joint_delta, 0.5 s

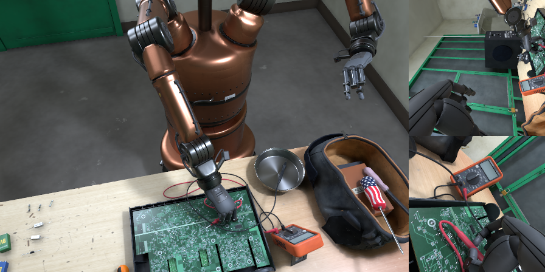R joints 1 64 2 70 -31 3 -2, 698 -95 33, 17 1 -99, 91 38 16, 0, tips 14 28 90, 16 45 92, 5 37 55, -8 35 49. L joints -12 21 -44 113 -75 -61 3, 553 265 285, 79 -7 -61, -35 77 -54, 61, tips 12 10 103, 13 -89 104, 6 -37 62, -8 -34 55. Torso joints 45. Camera 1043 -228 895, -59 12 -80, 21 98 0

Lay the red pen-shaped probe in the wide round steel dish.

R464440512588497487496500t501503498i500496498m500500500r500500500 Lt500500500i500500500m500500500r500500500
